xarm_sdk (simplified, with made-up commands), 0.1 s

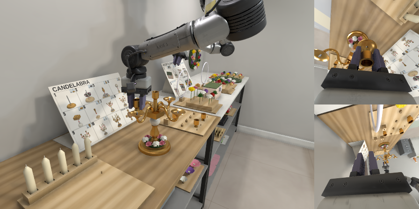R 222 -255 301, 28 49 -82, -86 50 0, 15. L 414 428 235, -1 -1 -100, 98 -22 0, 30. Base. Camera 333 1071 473, 1 -94 -34, -100 -2 2
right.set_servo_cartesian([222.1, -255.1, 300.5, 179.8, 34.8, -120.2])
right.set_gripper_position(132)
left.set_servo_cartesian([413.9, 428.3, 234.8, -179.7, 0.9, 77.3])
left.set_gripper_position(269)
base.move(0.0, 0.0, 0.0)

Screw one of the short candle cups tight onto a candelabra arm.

right.set_servo_cartesian([221.8, -255.2, 300.3, 179.8, 34.8, -120.3])
left.set_servo_cartesian([414.3, 426.2, 232.1, -179.7, 0.9, 77.3])
left.set_gripper_position(201)
base.move(0.0, 0.1, 0.0)
